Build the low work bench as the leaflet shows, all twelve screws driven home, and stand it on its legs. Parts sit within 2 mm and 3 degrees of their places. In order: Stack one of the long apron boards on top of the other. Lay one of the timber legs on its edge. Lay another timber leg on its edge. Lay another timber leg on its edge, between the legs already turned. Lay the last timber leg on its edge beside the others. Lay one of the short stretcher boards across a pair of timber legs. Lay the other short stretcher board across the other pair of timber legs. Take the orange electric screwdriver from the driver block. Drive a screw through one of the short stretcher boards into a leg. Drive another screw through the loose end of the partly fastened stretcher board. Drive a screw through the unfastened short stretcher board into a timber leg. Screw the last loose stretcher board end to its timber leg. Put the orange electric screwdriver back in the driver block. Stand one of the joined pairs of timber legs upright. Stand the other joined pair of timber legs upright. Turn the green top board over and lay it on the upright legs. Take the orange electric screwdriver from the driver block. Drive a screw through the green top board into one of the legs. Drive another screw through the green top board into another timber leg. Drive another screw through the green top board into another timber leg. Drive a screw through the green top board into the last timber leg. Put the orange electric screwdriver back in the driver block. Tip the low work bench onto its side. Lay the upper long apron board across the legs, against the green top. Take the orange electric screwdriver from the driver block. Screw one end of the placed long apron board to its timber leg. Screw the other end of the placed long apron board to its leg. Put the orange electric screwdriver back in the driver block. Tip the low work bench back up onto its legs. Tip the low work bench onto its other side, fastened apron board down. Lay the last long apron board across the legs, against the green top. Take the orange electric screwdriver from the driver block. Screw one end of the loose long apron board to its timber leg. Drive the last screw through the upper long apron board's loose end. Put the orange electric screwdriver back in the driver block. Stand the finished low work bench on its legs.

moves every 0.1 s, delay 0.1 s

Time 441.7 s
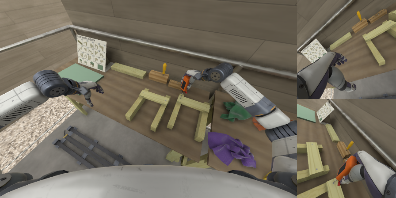C551 R558609368482598509467485593039t508514627i521569629m503567624r490542558l478541553e622585276 L427605335499600500476499403081t515501624i521405625m504405626r488404622l472403606e362567254 E500552

hold
hold
R503522502
hold
hold
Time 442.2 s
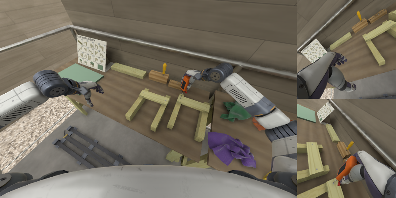C551 R558609368483598509467485593039t508514627i521569629m503567624r490542558l478541553e622585276 L427605335499600500476499403081t515501624i521405625m504405626r488404622l472403606e362567254 E500552

hold
R503516501
R503511502
R503505502
R503499501
R502496500
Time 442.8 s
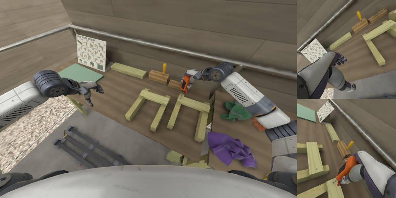C552 R558609367483598508467487594039t509514627i521569629m503567624r490542558l478541553e621584275 L427605335499600499476499403081t515501624i521405625m504405626r488404622l472403606e362567253 E500552

R501493499e502494501
R500488499
R500484499
R501478497
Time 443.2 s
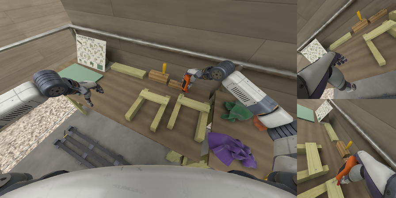C552 R558607367483598508469487594039t510514628i520569629m503567624r490542558l478541553e622583275 L427605335499600499476499403081t515501624i521405625m504405626r488404622l472403606e362567253 E500552

R504472494499501499500
R509468487499501497500
R515469480498501496500
R522474471498501495500
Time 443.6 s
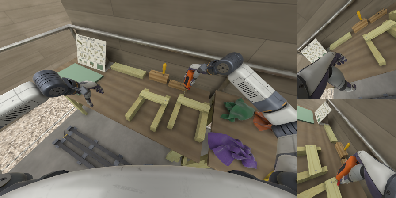C552 R560597364484598507470488595039t510514628i520569629m503567624r490542558l478541553e624578275 L427605335499600499476499403081t515501624i521405625m504405626r488404622l472403606e362567252 E500552

R528480464497502494500
R531486460497502494500
R531489462497502494500
R528492465496502494500
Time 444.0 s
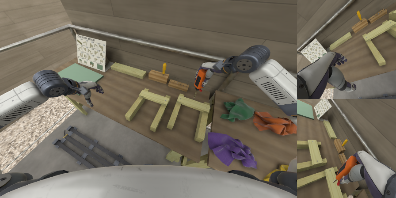C552 R570588351492600505472493596039t510514628i520569629m503567624r490542558l478541553e632570265 L427605335499600499476499403081t515501624i521405625m504405626r488404622l472403606e362567253 E500552

R525493469496502494500
R517495477
R511497485499501497500
R505499493
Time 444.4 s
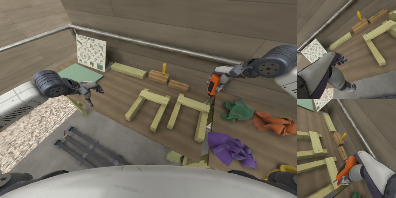C552 R580586338499600501474499597039t510514628i520569629m503567624r490542558l478541553e638559252 L427605335499600499476499403081t515501624i521405625m504405626r488404622l472403606e362567253 E500552

hold
hold
hold
hold
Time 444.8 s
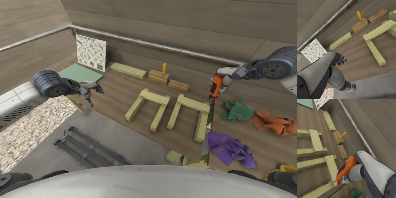C552 R582586337501600501474499597039t510514628i520569629m503567624r490542558l478541553e639557249 L427605335499600499476499403081t515501624i521405625m504405626r488404622l472403606e362567253 E500552

B498498497
B494489486
B489477471
B483464457
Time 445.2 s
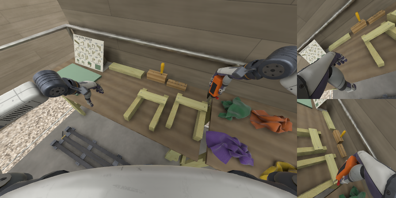C552 R582586337501600501474500597039t510514628i520569629m503567624r490542558l478541553e640557249 L427605335499600499476499403081t515501624i521405625m504405626r488404622l472403606e363567252 E500552

R507500498500500501500 B480454446
B478446437
B479442432
B482440432
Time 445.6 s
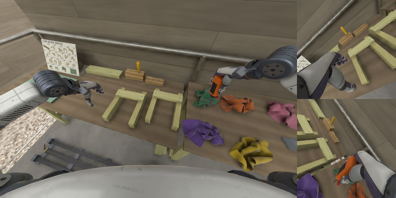C552 R582586337501600501474500597039t510514628i520569629m503567624r490542558l478541553e634557254 L427605335499600499476499403081t515501624i521405625m504405626r488404622l472403606e357567250 E500552

B486443437
B490449443
B495459453
B497470465
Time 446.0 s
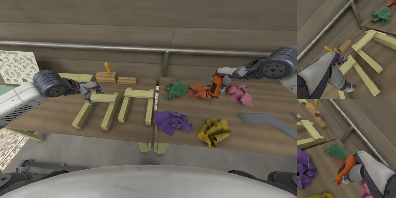C552 R581586337500600501474499597039t510514628i520569629m503567624r490542558l478541553e634557252 L426605335498600499476499403081t515501624i521405625m504405626r488404622l472403606e357567250 E500552

R495498500 B498483480
hold
hold
hold
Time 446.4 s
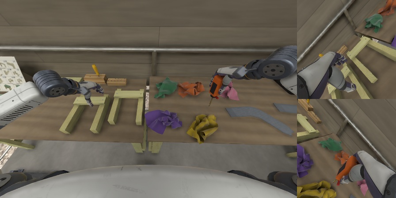C552 R581586337500600501474499597039t510514628i520569629m503567624r490542558l478541553e638557249 L426605335498600499476499403081t515501624i521405625m504405626r488404622l472403606e361567253 E500552

hold
hold
hold
hold
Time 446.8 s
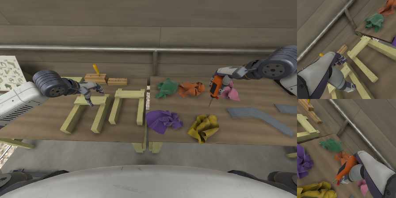C552 R582586337500600501474500597039t510514628i520569629m503567624r490542558l478541553e638557250 L427605335499600499476499403081t515501624i521405625m504405626r488404622l472403606e361567253 E500552

hold
L503502504t500499500i500502500m500502500r500502500l500502501
L510505509500499500500t500492501i500504501
L519510517500497500500t500499500i500501500
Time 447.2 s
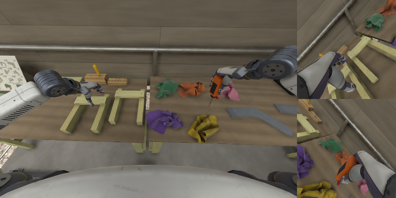C552 R582586337501600501474500597039t510514628i520569629m503567624r490542558l478541553e639557250 L428605336499600499476499403080t516500624i521406625m504405626r488405622l472404607e362567253 E500552

L524514524500496500500
L530518530500495500500
L535521533500495500500
L539521535501494500500
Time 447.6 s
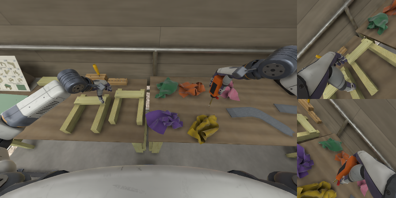C552 R582586337501600501474500597039t510514628i520569629m503567624r490542558l478541553e639557250 L438611346499600499482499402078t515499624i521407625m504406626r488406622l472405607e370580266 E500552

L540519536501494500500
L539520538501494500500
L537521539500495501500
L537521537501494501500
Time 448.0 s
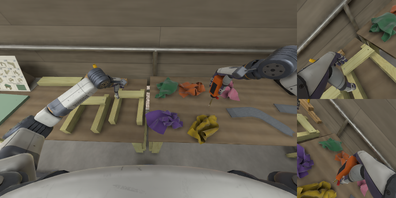C552 R582586337501600500474500597039t510514628i520569629m503567624r490542558l478541553e638557250 L453620361499600499490499401078t515500624i521407625m504406626r488406622l472405607e387591282 E500552

L538519535501494500500
L536518532501495500500
L530516529501496500500
L521512522501497500500e526500515
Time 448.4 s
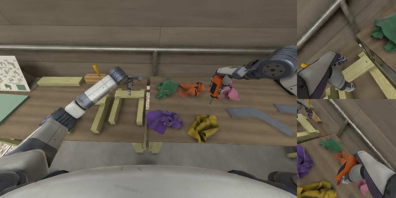C552 R582586337501600500474500597039t510514628i520569629m503567624r490542558l478541553e638557250 L468627375499600499497498400078t515500624i521407625m504406626r488406622l472405607e405596294 E500552

L513507515e516498509
L505503507501499500500e507499504
Le502500501
hold
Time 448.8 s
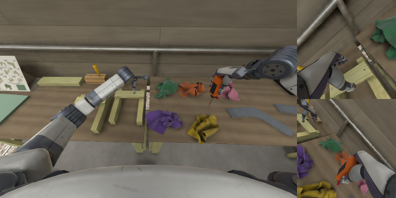C552 R582586337501600501474500597039t510514628i520569629m503567624r490542558l478541553e638557249 L473630380499600499499499400078t515500624i521407625m504406626r488406622l472405607e413596298 E500552

hold
L500500500
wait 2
L500505499
L499511499
L499519498
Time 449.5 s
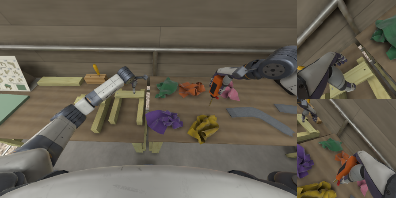C552 R582586337501600501474500597039t510514628i520569629m503567624r490542558l478541553e639557249 L473631380499600499499499400078t515500624i521407625m504406626r488406622l472405607e413596298 E500552

L499525497
L499527497
L499524499
L499521500
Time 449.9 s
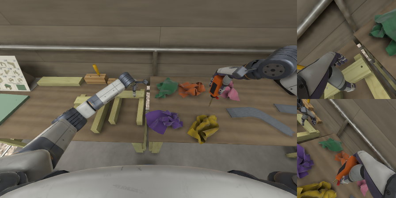C552 R582586337501600501474500597039t510514628i520569629m503567624r490542558l478541553e639557249 L473640379499600499499499400078t515500624i521407625m504406626r488406622l472405607e413599296 E500552

L499519501
L500514500
L500509500
hold
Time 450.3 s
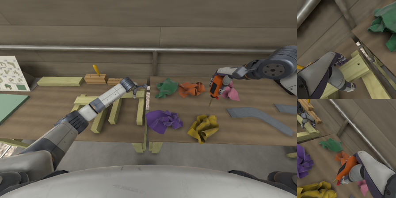C552 R582586337501600501474500597039t510514628i520569629m503567624r490542558l478541553e639557249 L473647380499600499499499400078t515500624i521407625m504406626r488406622l472405607e414602294 E500552

L500501500
hold
hold
Lt502485500i500514500m500515500
Lt503469500i501519501m499516501
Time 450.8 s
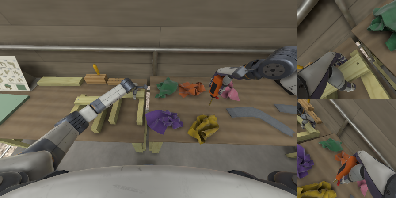C552 R582586337500600501474500597039t510514628i520569629m503567624r490542558l478541553e639557249 L473649380499600499499499400077t515499624i521407625m504407626r488406622l472405607e415602294 E500552

Lt504461498i502520500m499519498
Lt505456491i502522497m499521495
Lt504455491i502522497
Lt502454490
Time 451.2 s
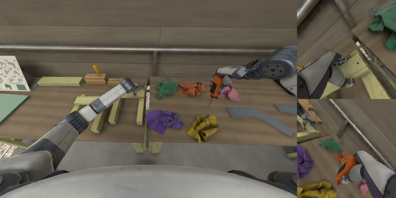C552 R582586337501600501474500597039t510514628i520569629m503567624r490542558l478541553e639557250 L473648380499600499499499400058t517489626i523416626m503416627r488406622l472405607e415602294 E500552

hold
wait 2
L501501499501501500500
L502501497501502500500
hold
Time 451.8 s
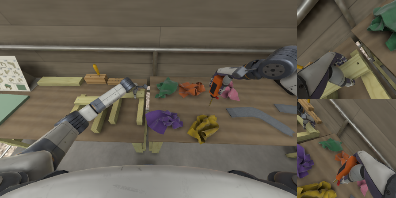C552 R582586337501600501474500597039t510514628i520569629m503567624r490542558l478541553e639557250 L473648380499600499499499400057t517488627i525416626m503416626r488406622l472405607e415602294 E500552

hold
L501501499
hold
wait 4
L501501500
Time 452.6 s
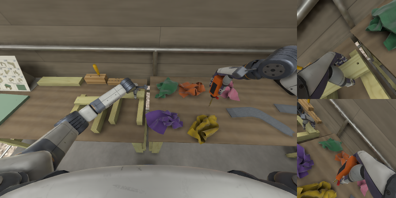C552 R582586337501600501474500597039t510514628i520569629m503567624r490542558l478541553e639557250 L473648379499600499498499400058t517488627i525416626m503416626r488406622l472405607e414602294 E500552

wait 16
L500502501
L499502501
hold
hold
hold
hold
hold
hold
hold
hold
hold
hold
hold
hold
L498502500
hold
hold
hold
Lt501476498i500511499m500511498
Lt500501500i500501500m500501500
Lt500502500i500498500m500498500r500498500l500498499
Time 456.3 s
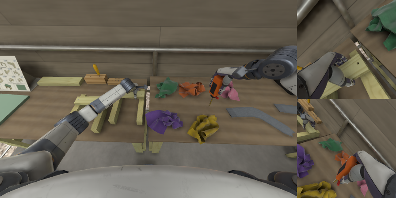C552 R582586337500600501474500597039t510514628i520569629m503567624r490542558l478541553e638557250 L473648379499600499497499400059t517489627i525416626m503416626r488406622l472405607e414602294 E500552

L499502500t500503500i500496500m500496500r500496500l500497498
Lr500498500l500498499
hold
Lt499504500i499494500m500493499
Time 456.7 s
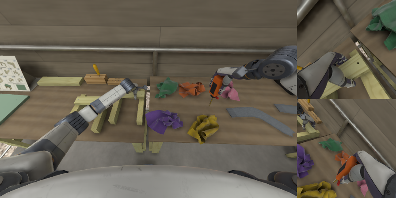C552 R582586337501600501474500597039t510514628i520569629m503567624r490542558l478541553e639557249 L473649379499600499498499400066t517493627i525412626m503412627r488403622l473405607e414603294 E500552

Lt499506499i498493500m501491499
Lt499505498i497494499m501493499
Lt499505498i497497499
hold
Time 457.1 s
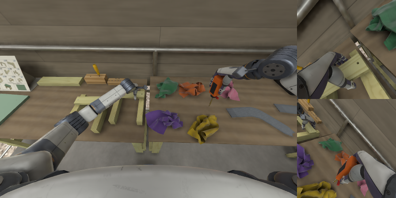C552 R582586337500600501474500597039t510514628i520569629m503567624r490542558l478541553e639557249 L473649379499600499498499400078t516498626i523405626m504404626r488404622l473405607e414603294 E500552

Lt499503499
L499498500t499502499
L500496500
L499491500
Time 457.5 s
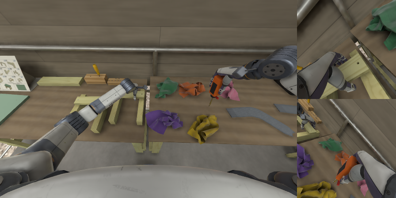C552 R582586337500600501474500597039t510514628i520569629m503567624r490542558l478541553e639557249 L473648379499600499498499400083t515502624i521404625m504403625r488404622l473405607e414602294 E500552

L499485500
L498477501e495490506
L499470502e495487508
L500465502
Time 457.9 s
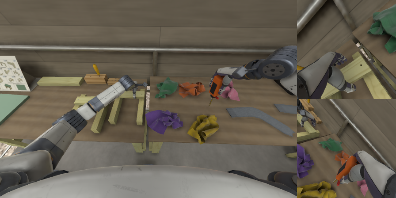C552 R582586337500600501474500597039t510514628i520569629m503567624r490542558l478541553e639557249 L473642379499600500498500400084t515502624i521404625m504403625r488404622l473405607e413601295 E500552

L500465501m500501500
L500471500
L500479499
L500487499
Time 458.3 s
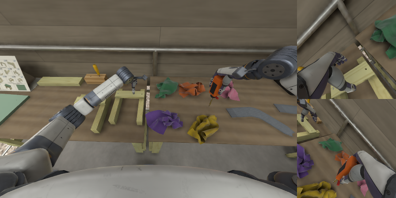C552 R582586337500600501474500597039t510514628i520569629m503567624r490542558l478541553e638557249 L473629380499600500497500400083t515502624i521404625m504404625r488404622l473405607e412596298 E500552

hold
hold
hold
B500501501
B501506508
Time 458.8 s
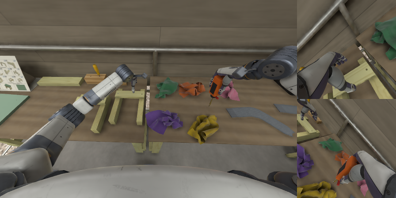C552 R582586337501600501474500597039t510514628i520569629m503567624r490542558l478541553e639557249 L473627380499600500498499400083t515502624i521404625m504404625r488404622l473405607e412595299 E500552

B501516522
B501528538
L495501500 B502539552
B504546561
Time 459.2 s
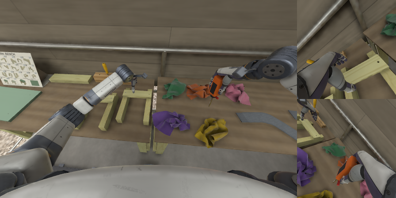C552 R581586337500600501474499597039t510514628i520569629m503567624r490542558l478541553e639557247 L472626380498600500498500400083t515502624i521404625m504404625r488404622l473405607e414595300 E500552

B507551568
B510553571
B512551570
B514547566
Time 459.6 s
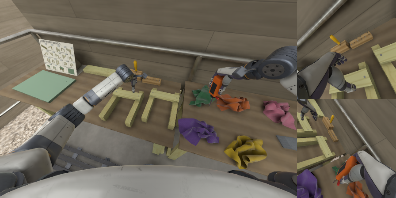C552 R582586337500600500474500597039t510514628i520569629m503567624r490542558l478541553e642557245 L473627379499600500498500400083t515502624i521404625m504404625r488404622l473405607e417595300 E500552

B514540558
B513531546
B510520531
B505510515
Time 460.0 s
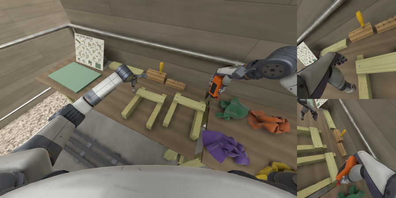C552 R582586336501600500474500597039t510514628i520569629m503567624r490542558l478541553e642558247 L473627379499600499497499400083t515502624i521404625m504404625r488404622l473405607e415595298 E500552

hold
hold
hold
hold
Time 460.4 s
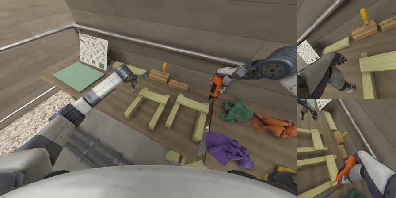C552 R582586337500600501474500597039t510514628i520569629m503567624r490542558l478541553e638557250 L473627380499600500497500400083t515502624i521404625m504404625r488404622l473405607e411595299 E500552

hold
R504497498501500503500 B500500500
R512495495503500506500
R518493496505501510500
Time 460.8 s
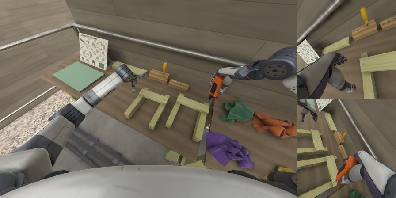C552 R583586336498600501474498597039t510514628i520569629m503567624r490542558l478541553e639556248 L473627379499600499498499400083t515502624i521404625m504404625r488404622l473405607e412595298 E500552

R518493502506502512500
R513497517505505510500
R508503532504507507500
R502512547502509504500
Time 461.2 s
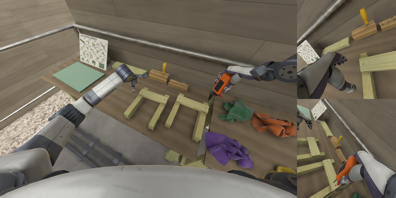C552 R588584340485598509480488597039t510514628i520569629m503567624r490542558l478541553e640546239 L473626380499600500498500400083t515502624i521404625m504404625r488404622l473405607e412595299 E500552

R500516555501510501500
R498517557500511500500
R498515556500511499500
R498515556501511499500
